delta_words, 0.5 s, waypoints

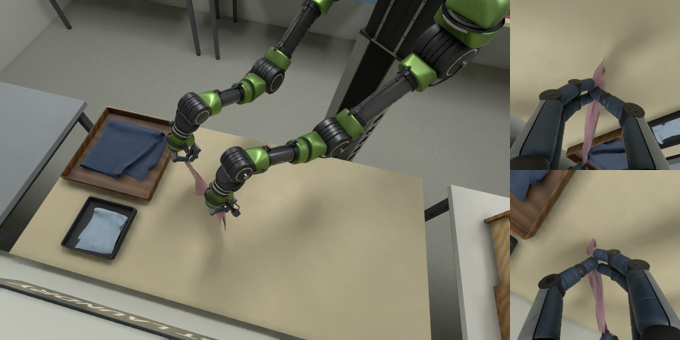R -218 839 488, 0 100 0, 82 0 57, 0, tips 0 -5 141, 12 6 145, -12 9 143. L -81 839 297, 0 100 0, -78 0 -63, 0, tips 0 1 144, 12 -9 146, -12 -8 145. Base. Camera 1016, 3 88 47, 100 -3 0

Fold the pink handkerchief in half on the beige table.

R near 1 tipaway 0 open 1t500518490i500483491m500487494 L near 1 tipaway 0 open 1t500476484i500520490m500519490 B500500500
